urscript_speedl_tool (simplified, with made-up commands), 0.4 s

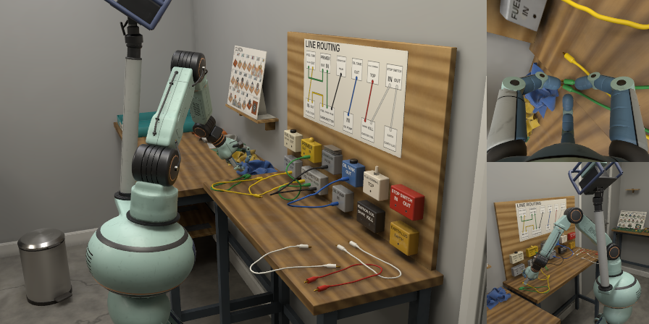R -12 648 2045, 62 75 23, -71 66 -26, 25, tips 0 -21 133, 18 10 133, -18 10 133. Base. Camera 714, -1 29 96, 100 2 0

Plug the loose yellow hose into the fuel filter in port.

speedl(in_tool([0.037, -0.047, 0.118, 0.00, -0.34, -0.40]), a=5)
rq_move(210)
set_thumb([0.000, 0.000, 0.000])
set_index([0.000, 0.000, 0.000])
set_middle([0.000, 0.000, 0.000])
set_base([0.000, 0.000, 0.000])
